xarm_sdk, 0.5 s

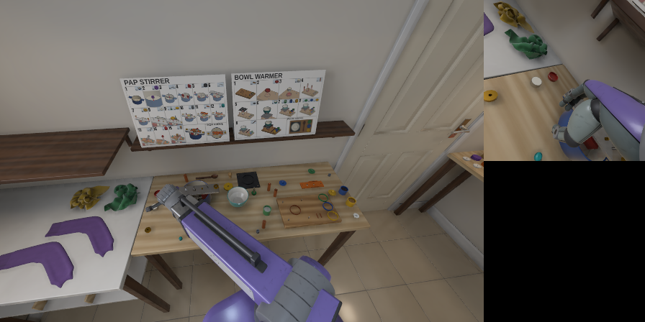R 639 224 119, 0 -1 -100, 100 5 0, 37, tips 15 22 122, 23 73 123, 7 74 123, -9 31 78, -18 33 70. Base. Camera 31 136 892, 66 -31 -69, -43 -90 0
arm.set_servo_cartesian([638.5, 224.2, 118.9, 179.9, 0.6, 93.1])
arm.set_gripper_position(334)
arm.move_thumb(15.2, 21.8, 122.0)
arm.move_index(23.5, 73.4, 123.0)
arm.move_middle(6.7, 73.5, 122.6)
arm.move_ring(-8.7, 31.0, 78.2)
arm.move_little(-18.2, 32.5, 69.9)
base.move(0.0, 0.0, 0.0)

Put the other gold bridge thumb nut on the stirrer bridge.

arm.set_servo_cartesian([625.4, 343.6, 92.8, 180.1, 0.1, 115.3])
arm.move_thumb(15.2, 22.1, 121.9)
arm.move_index(23.4, 73.4, 123.0)
arm.move_middle(6.7, 73.6, 122.5)
arm.move_ring(-8.7, 30.9, 77.7)
arm.move_little(-17.9, 32.7, 70.3)
